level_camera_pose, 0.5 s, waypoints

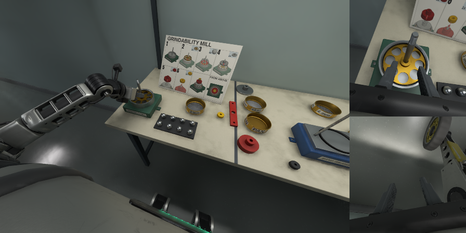R 328 784 -134, -4 98 21, -98 0 -19, 50. L -184 365 455, 26 70 67, 93 0 -37, 42. Base. Camera 1272, 0 76 65, 100 0 0
R582696217496598521402500481050 L454591364526570567593500463042 B500500500

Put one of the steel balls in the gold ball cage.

L483599347542576549576500435039
